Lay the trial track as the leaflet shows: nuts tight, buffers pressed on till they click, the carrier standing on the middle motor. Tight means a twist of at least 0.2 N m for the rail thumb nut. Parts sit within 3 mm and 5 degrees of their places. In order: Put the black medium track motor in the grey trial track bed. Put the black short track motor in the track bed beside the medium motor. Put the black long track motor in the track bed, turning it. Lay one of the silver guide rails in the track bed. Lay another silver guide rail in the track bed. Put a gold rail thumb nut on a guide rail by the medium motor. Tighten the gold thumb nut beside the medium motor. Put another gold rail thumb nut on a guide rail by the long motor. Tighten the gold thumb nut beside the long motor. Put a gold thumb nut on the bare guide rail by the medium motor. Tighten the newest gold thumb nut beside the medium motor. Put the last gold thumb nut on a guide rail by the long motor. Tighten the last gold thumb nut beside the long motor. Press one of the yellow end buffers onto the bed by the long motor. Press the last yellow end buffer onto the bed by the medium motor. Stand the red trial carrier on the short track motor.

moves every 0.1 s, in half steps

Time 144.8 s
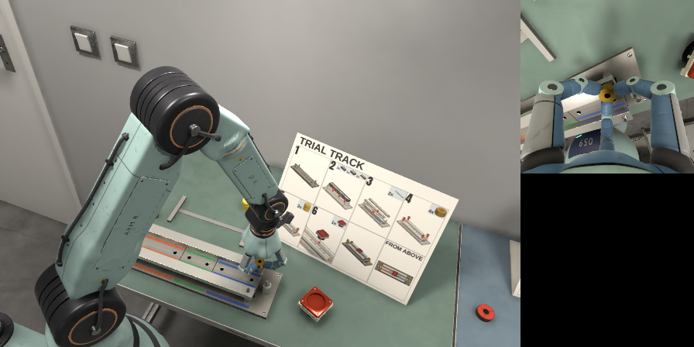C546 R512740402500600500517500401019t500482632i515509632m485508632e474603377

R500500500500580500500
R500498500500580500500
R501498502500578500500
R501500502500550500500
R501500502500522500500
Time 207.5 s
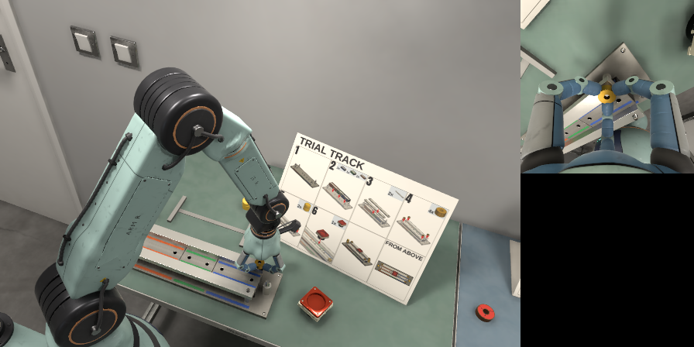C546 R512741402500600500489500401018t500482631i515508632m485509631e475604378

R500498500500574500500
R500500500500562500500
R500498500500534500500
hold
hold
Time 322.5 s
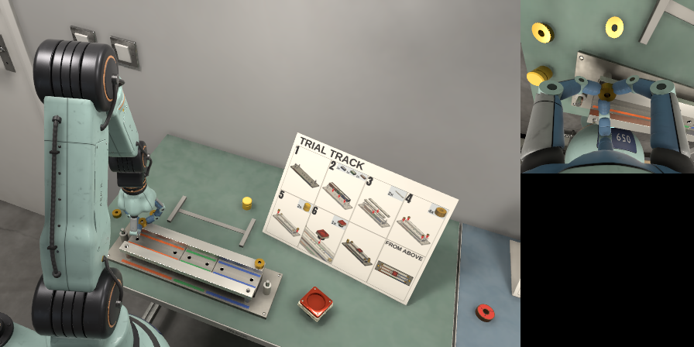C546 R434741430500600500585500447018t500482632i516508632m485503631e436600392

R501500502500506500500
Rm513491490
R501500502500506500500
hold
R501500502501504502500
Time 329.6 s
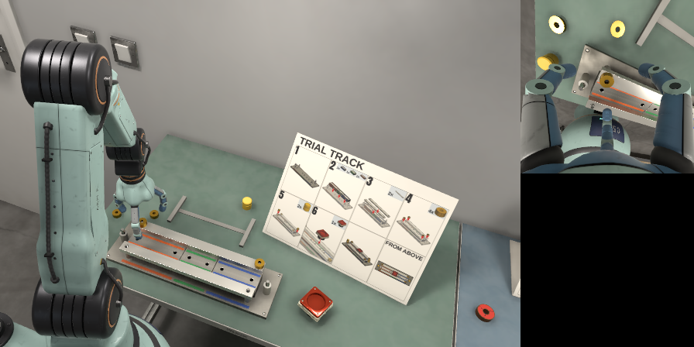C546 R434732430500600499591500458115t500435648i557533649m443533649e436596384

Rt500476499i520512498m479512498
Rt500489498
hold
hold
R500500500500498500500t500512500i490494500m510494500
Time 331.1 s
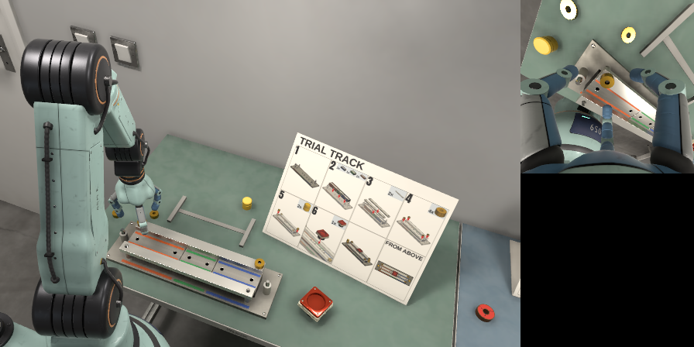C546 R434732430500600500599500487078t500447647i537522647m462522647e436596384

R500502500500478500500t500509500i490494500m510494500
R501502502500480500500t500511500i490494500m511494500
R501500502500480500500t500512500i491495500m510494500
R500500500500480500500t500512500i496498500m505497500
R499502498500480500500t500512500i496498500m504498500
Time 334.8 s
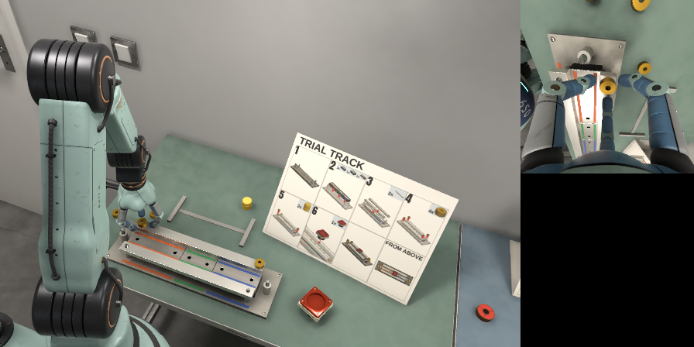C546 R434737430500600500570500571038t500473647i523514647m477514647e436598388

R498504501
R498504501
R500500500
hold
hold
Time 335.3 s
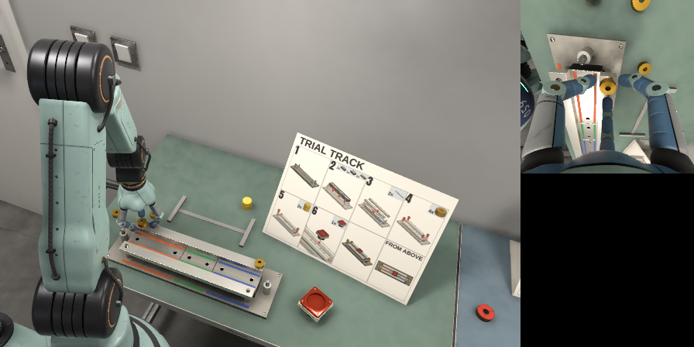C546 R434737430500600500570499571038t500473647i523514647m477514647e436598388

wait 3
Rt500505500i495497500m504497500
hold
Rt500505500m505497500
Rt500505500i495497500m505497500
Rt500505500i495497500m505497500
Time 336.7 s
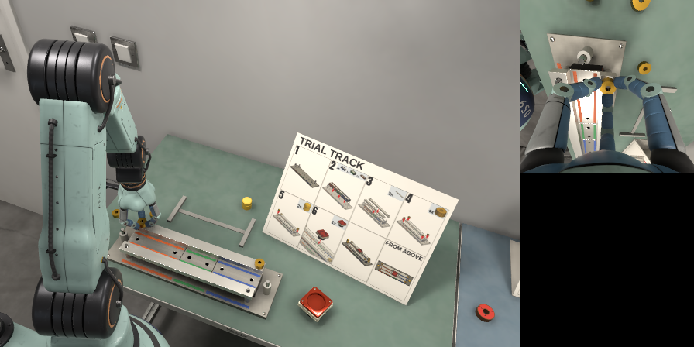C546 R434737430500600500570500571019t500483647i517510647m487508647e436598388

Rt500513494i482490491m514491491
R500500500
Rm515491491
Rt500514493i482490490m516491490
Rt500512494i483491491m515492491
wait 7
R500500500500506500500
R500500500500510500500
R500498500500512500500
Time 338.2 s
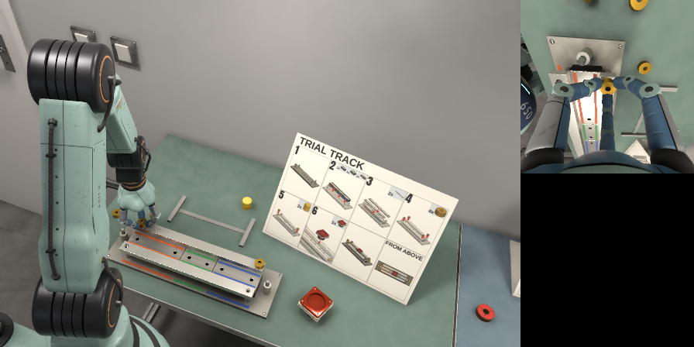C546 R434737430500600501573500569018t500483646i516509647m487508646e436598388

R500500500500512500500t500513494i482491491m515490490
R500500500500512500500t500515492i479490489m517488488
R500500500500512500500t500517492i477490488m519487487
R500500500500512500500t500517491i476489486m520486486
R500498500500512500500i476490487
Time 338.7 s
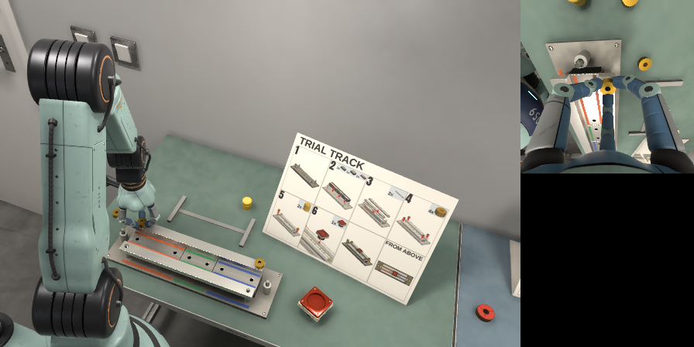C546 R434737430500600501580499560018t500484646i517508647m487509646e436598388

R500498500500512500500m519485486
R500500500500512500500
R500500500500512500500
R500498500500512500500i475492487
R500498500500512500500
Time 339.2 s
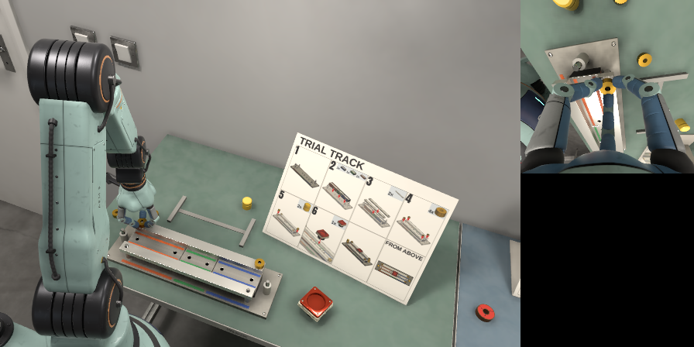C546 R434737430500600501586500551017t500484646i517508647m488509646e436598388

R500500500500512500500i474492486m517483486
R500500500500512500500
R500498500500512500500
R500500500498512501500
R500500500498512501500i474493487m516481487
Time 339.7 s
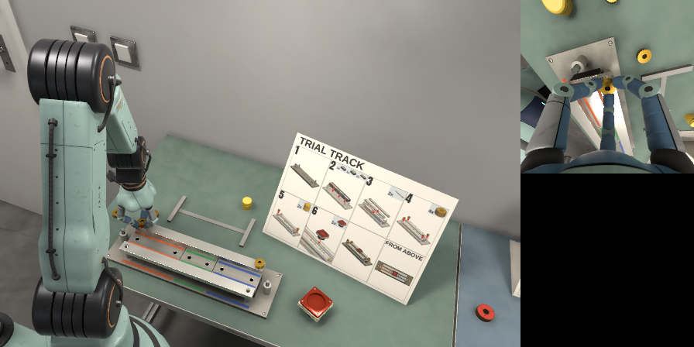C546 R434737430500600500591500542017t500484646i516508647m489510646e436598388

R500498500499510498500
R500500500499506498500
R498500501500506500500
Rt501517492m515480487
R500500500500504500500
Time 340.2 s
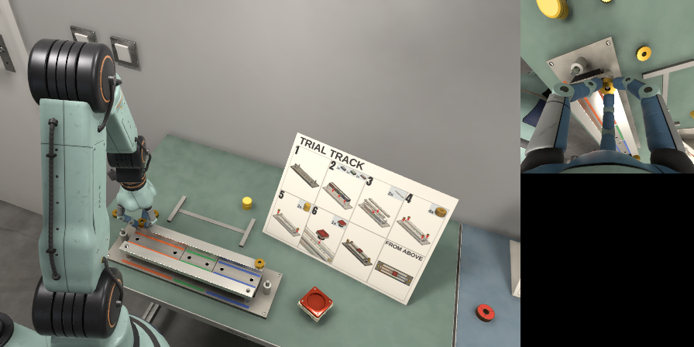C546 R434737430500600500593500537017t500483646i515509647m489510646e436598388

R500500500500506500500
Rt501517491m514479486
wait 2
Rt501522488i471489482m519476482
Rt501523487i469488480m520475480
Rt501523487m520474480
Rt501523487
R498500501500506500500
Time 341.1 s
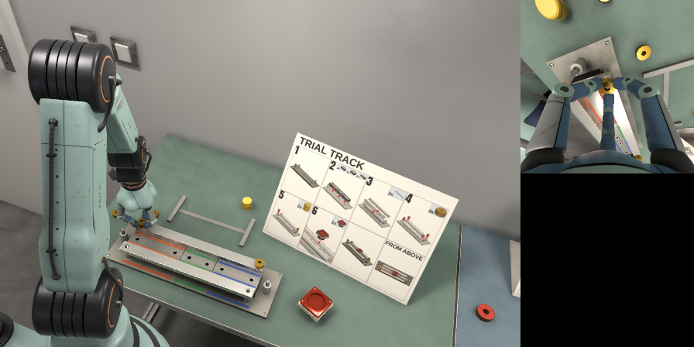C546 R434737430500600500594500535016t500483646i515509647m489509646e436598388

R498500501500510500500
R498500501500514500500
R498500501500514500500t501523486m520473479
R498500501500514500500t501523486m519472479
R498498501500514500500t501523486i469489480
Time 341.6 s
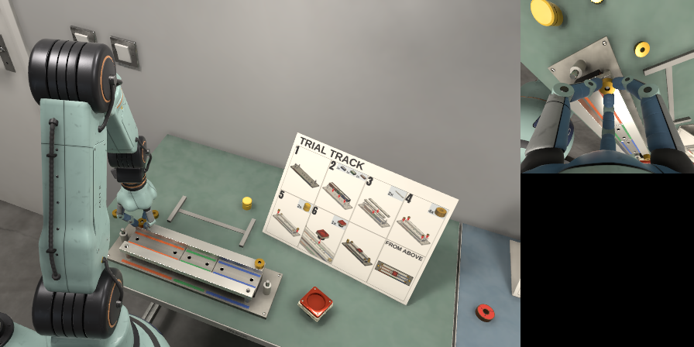C546 R434737430500600500597500525016t500483646i515509647m489509646e436598388

R498498501499512498500t501523487
R500498500499508498500t501523487i472488481
R499498498500506500500t501523487
R497498499500506500500t501524486
R498498501500506500500t501524487
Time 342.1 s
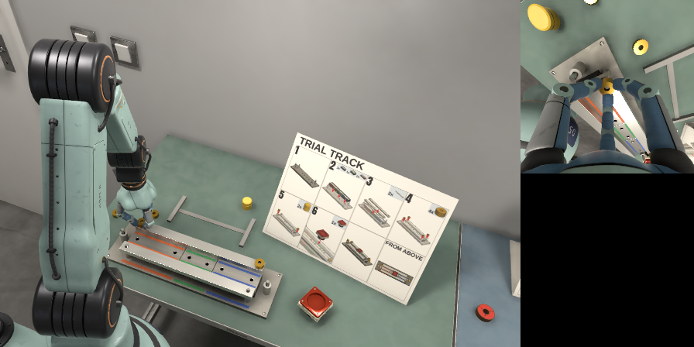C546 R434737430500600500598500520016t500483646i513510646m488508646e436598389

Rt501523487
Rt501524487i473488482
Rt501524486m520473479
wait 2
Rt501513494i485493493m512486491
Rt500500501i499500500m501500500
Rt500498500i502501500m498501500
Rt500496500i503502500m496501500
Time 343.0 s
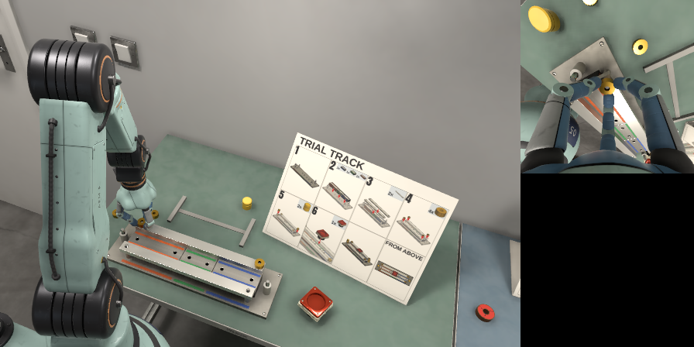C546 R434737430500600500598500519021t500481647i516510647m486511647e436598388

R500500500500502500500t500490499i508505499m491503499
Ri509504499m489503499
Rt500495500i506502500m492503500
Rm497501501
hold
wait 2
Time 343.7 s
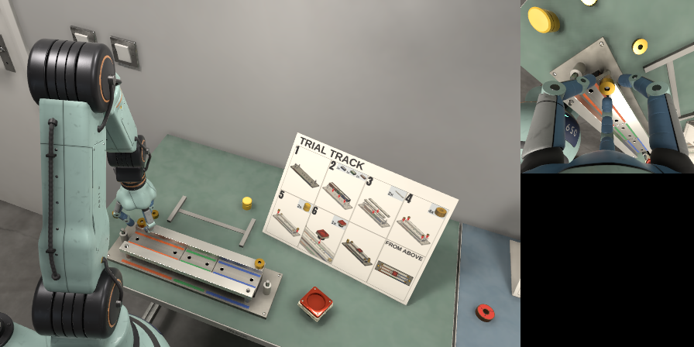C546 R434737430500600500598500518039t500473647i524514647m476514647e436598388

R500496500
R500492500
R500486500
R500482500
R501478502500492500500
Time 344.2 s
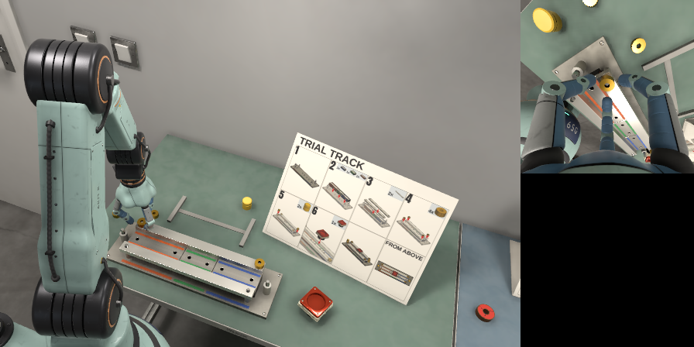C546 R434734430500600500598500518039t500473647i524514647m476514647e436596386

R500478506500482500500
R502484512500474500500
R504492520500470500500
R505496524500466500500
R503498525500466500500
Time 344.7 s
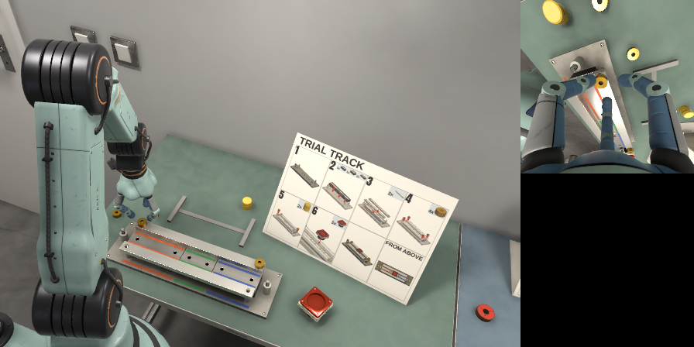C546 R435730434500600500591500541039t500473647i524514647m476514647e436596385

R503498525500466500500
R504500522500468500500
R505500524500468500500
R505500524500466500500
R503500525500466500500
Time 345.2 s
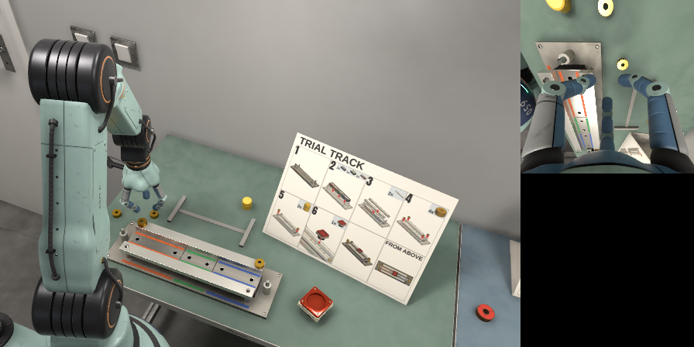C546 R436730441500600500574500568039t500473647i524514647m476514647e436598388

R503500525500468500500
R503500525500468500500
R505502524500466500500
R504506522500466500500
R502510521502468499500
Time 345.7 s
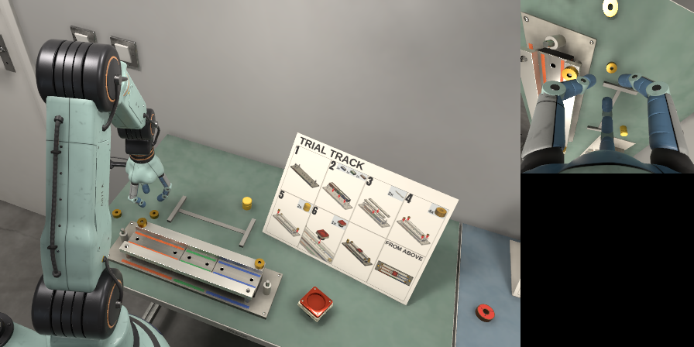C546 R437731447500600500549500587039t500473647i524514647m476514647e437600392

R501516513502472499500
R500518506500478500500
R501514502500488500500
R500510500
hold
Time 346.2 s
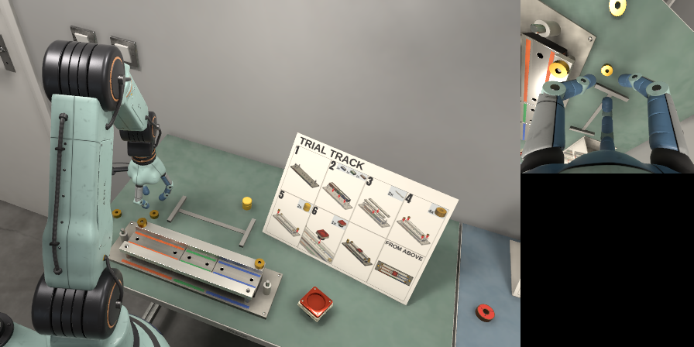C546 R437734449500600500534500594039t500473647i524514647m476514647e437603396

R500502500
hold
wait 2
R501500502 B499500500
R503500507 B496500500
R504500511 B494500500
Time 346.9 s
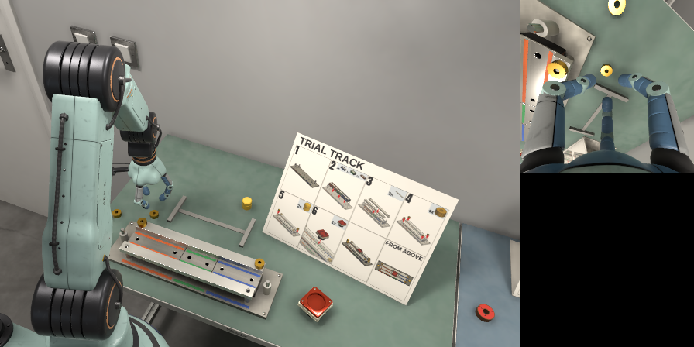C546 R437735449500600500534500594039t500473647i524514647m476514647e437603396

R506498515 B491500500
R508498521 B489500500
R509500522 B488500500
R509500524 B487500500
R509500529 B485500500
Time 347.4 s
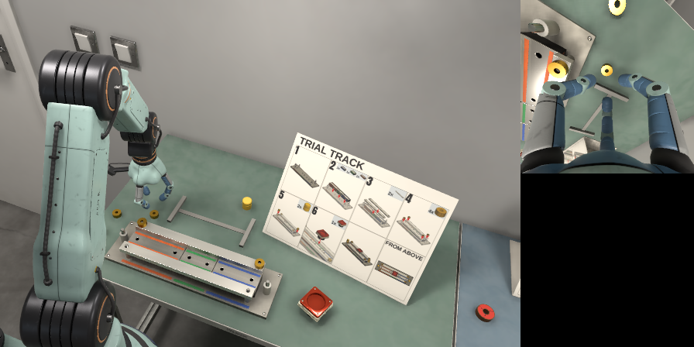C546 R437735449500600500534500594039t500473647i524514647m476514647e436605393

R509500529 B484500500
R510500526 B485500500
R510500526 B485500500
R508500527 B486500500
R508502525 B488500500
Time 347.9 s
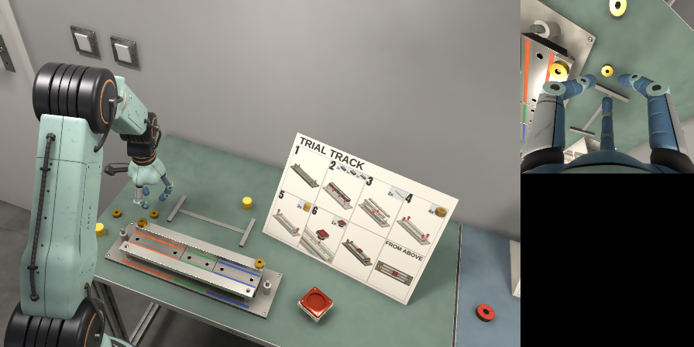C546 R437735449500600500534500594039t500473647i524514647m476514647e434608389

R507500519 B490500500
R507500517 B491500500
R504500511 B494500500
R502500506 B496500500
hold
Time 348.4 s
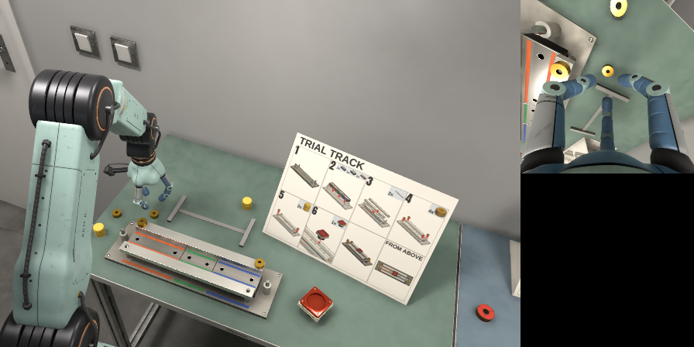C546 R437735448500600500534500594039t500473647i524514647m476514647e433610387

R501502502
hold
hold
hold
R500500500500496500500
R500502500500490500500
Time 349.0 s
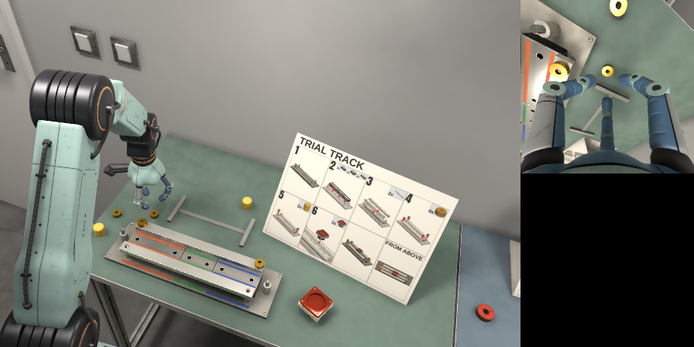C546 R437735449500600500533500594039t500473647i524514647m476514647e433610387

R500504500500484500500
R500506500500478500500
R500508500500470500500
R500508500500466500500
R500508500500464500500
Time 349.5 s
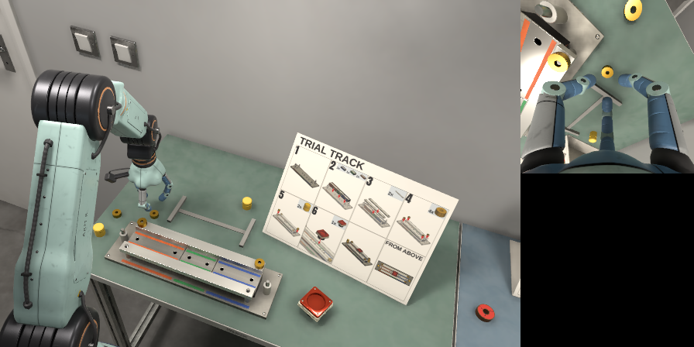C546 R437736449500600500510500599039t500473647i524514647m476514647e433611388

R501508502500464500500
R501508502500464500500
R500508500500464500500
R500508500500464500500
R498508501500464500500
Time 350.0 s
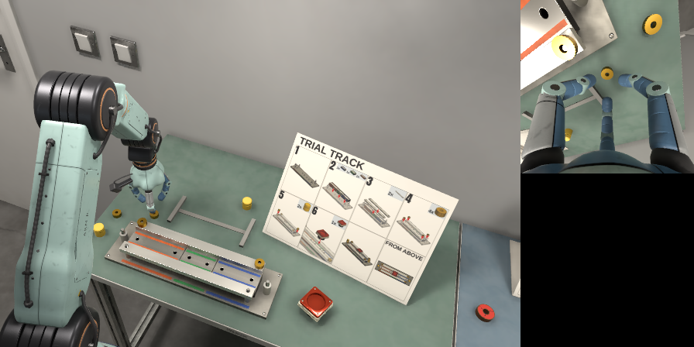C546 R437739449500600500476500597039t500473647i524514647m476514647e434612389

R498508501500466500500
R500510500500466500500
R500510500500464500500
R500508500500464500500
R500508500500468500500
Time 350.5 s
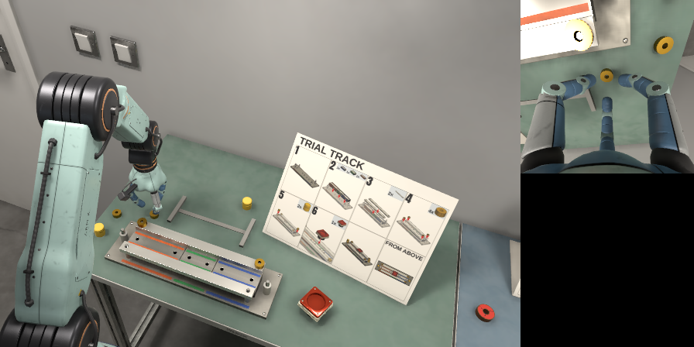C546 R437741449500600500446500584039t500473647i524514647m476514647e434614391

R500510500500474500500
R498510501500484500500
R498508501
R500506500
R502508499
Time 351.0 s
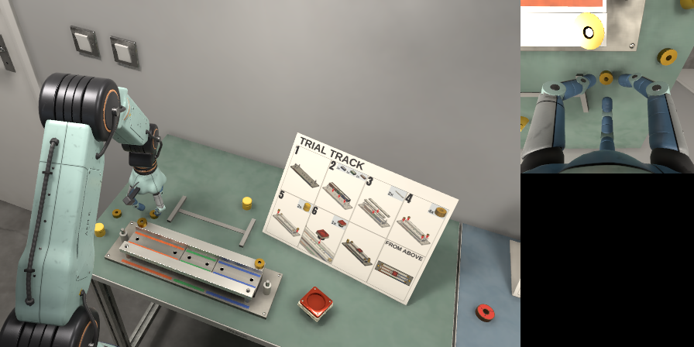C546 R437743449500600500435500576039t500473647i524514647m476514647e434615392

R502508499
R500508500
R498508501
R500508500
R500506500
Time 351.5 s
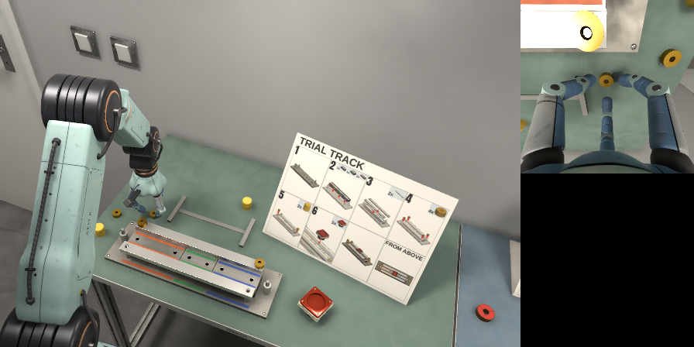C546 R437746449500600500435500576039t500473647i524514647m476514647e434616393

R500506500
hold
R500502500
hold
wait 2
R501502502
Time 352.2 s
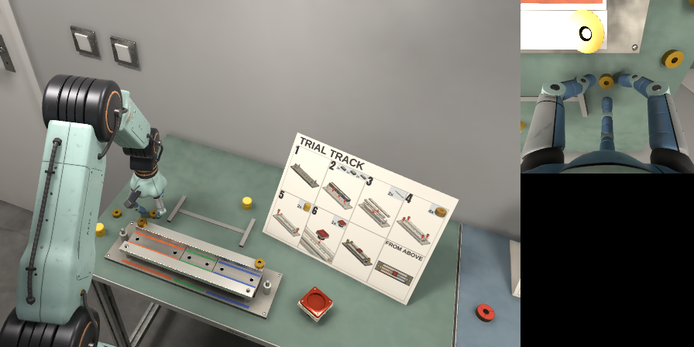C546 R437746449500600500435500576039t500473647i524514647m476514647e434617394

R501506502
R501510502
R500510500
R500510500
R500510500
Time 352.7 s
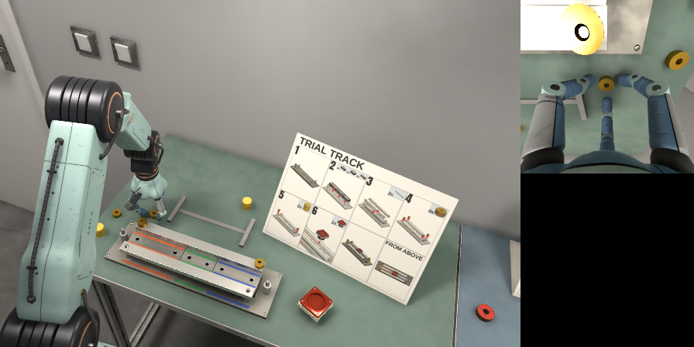C546 R437749449500600500435500576039t500473647i524514647m476514647e434618395

R500508500
R502506499
R502506499
R500506500
R498506501
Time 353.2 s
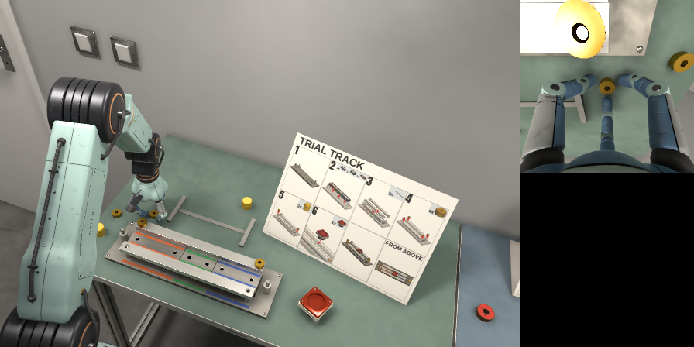C546 R437751449500600500435500576039t500473647i524514647m476514647e434619396

R498504501
R500500500
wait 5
Rt500501500i499499500m501499500
Rt500505500i495497500m505497500
hold
Rt500505500i495497500m505498500
Rt500505500i495497500m505497500
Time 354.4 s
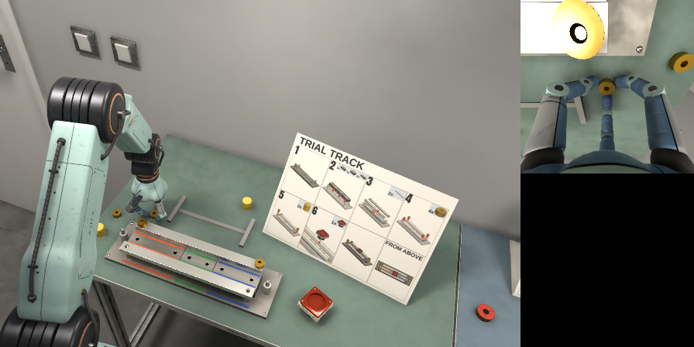C546 R437751449500600500435500576028t500478647i519511647m481511647e434619396

Rt500505500i495497500m505497500
Rt500505500i495497500m505497500
Rt500501500i499500500m505497500
Rt500503499i496498498m504498498
Rt500506497i492495496m507496496
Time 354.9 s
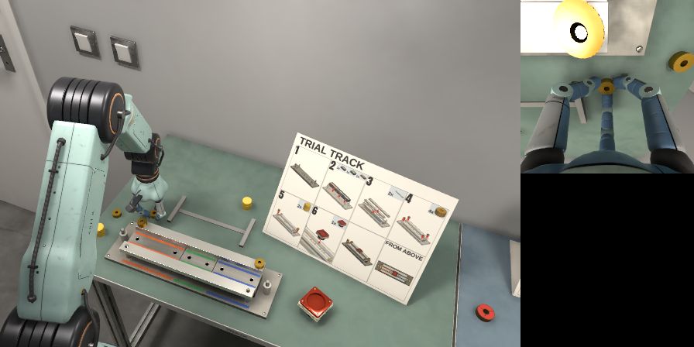C546 R437751449500600500435500576020t500481647i516509647m485509647e434619396

Rt500509496i488493494m510494494
Rt500507497i491495496m508495496
hold
Ri491495496m508495496
Rt500507497
hold
R501496502i491494495
R501490502m509495495
R500482500t500508497i490494495
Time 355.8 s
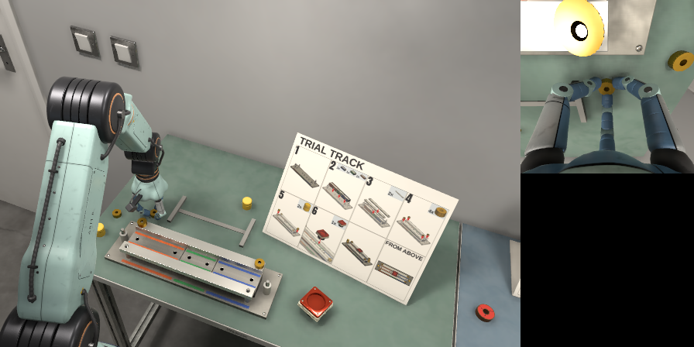C546 R437750450500600500435500576019t500482647i515508647m486508647e434619396

R500476500
R500468500
R499460498
R499452498
R499444498
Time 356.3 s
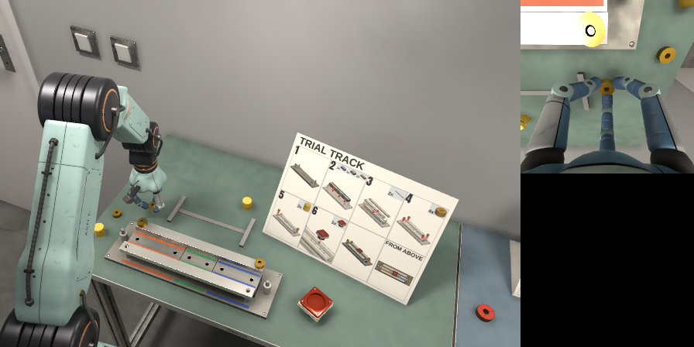C546 R437740449500600500435499576019t500482647i515508647m486508646e434613390

R506444493
R514446486
R525460475500494500500
R534474465499488498500
R539488461497484499500
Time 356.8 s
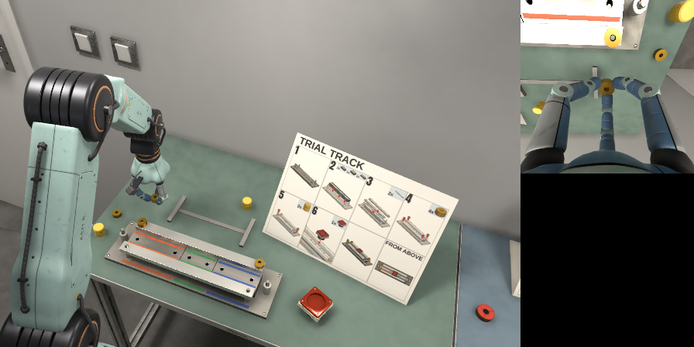C546 R442728444500600501432500573019t500482647i515508647m486508646e435605381

R540496461498482501500
R543500462500480500500
R543500462500480500500t500508496m508494495
R543500462499480498500
R542498460499482498500
